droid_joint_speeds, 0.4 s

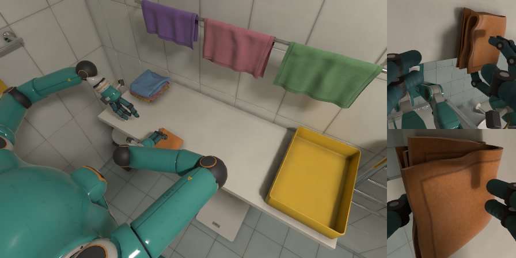R joints 92 31 -90 120 -150 89 -65, 449 27 885, 69 11 -71, 72 -2 70, 69, tips 0 -44 145, 12 43 146, -12 43 146. L joints 53 67 -27 112 -85 76 -35, 462 176 976, 14 -54 -83, 5 -83 55, 60, tips 0 39 146, 12 -38 147, -12 -38 147. Torso joints 465. Base. Camera 129 -408 1667, 48 37 -79, 58 -81 -2

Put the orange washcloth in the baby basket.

[0.07, 0.03, 0.07, 0.03, 0.11, 0.02, -0.04, 0.45, 0.000, 0.000, 0.000, 0.000, 0.000, 0.000, 0.000, 0.000, 0.000, 0.00, 0.00, 0.00, 0.00, 0.00, 0.00, 0.00, 0.52, 0.000, 0.000, 0.000, 0.000, 0.000, 0.000, 0.000, 0.000, 0.000, 0.000, 0.000, 0.000, 0.000]
